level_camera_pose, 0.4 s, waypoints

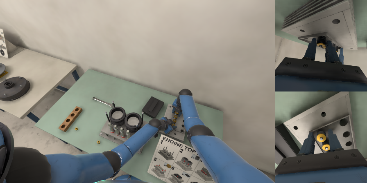R 291 863 476, 0 100 0, 80 0 -60, 40. L 244 857 375, 65 70 30, -43 0 90, 29. Base. Camera 924, 0 79 62, 100 0 0
R573716369500600500580500440040 L561714344565570530457500590029 B500500500

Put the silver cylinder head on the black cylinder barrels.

R573716369500600500580500440000 L561714344565570530457500590000
